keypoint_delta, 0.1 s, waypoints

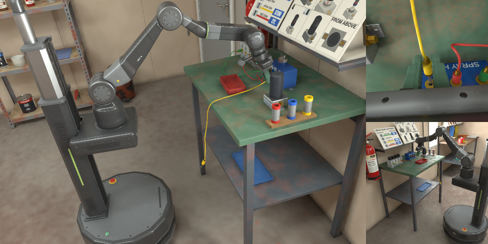R 324 653 1302, 31 95 8, -25 0 97, 14. Base. Camera 1570, -6 54 84, 99 11 0

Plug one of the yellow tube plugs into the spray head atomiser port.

R501500501497500513504500487 B500500500
